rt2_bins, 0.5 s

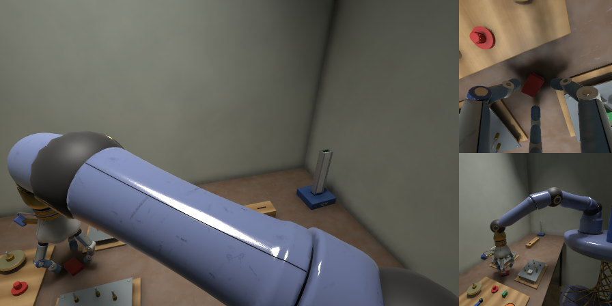R 415 510 38, 0 0 -100, 79 -62 0, 58, tips 0 -37 147, 32 18 147, -32 19 147. Base. Camera -32 152 586, 87 -7 -50, -7 -100 2

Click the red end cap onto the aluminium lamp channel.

0 128 128 110 128 128 128 152 128 128 128 128 128 128 128 128 128 128 128 128
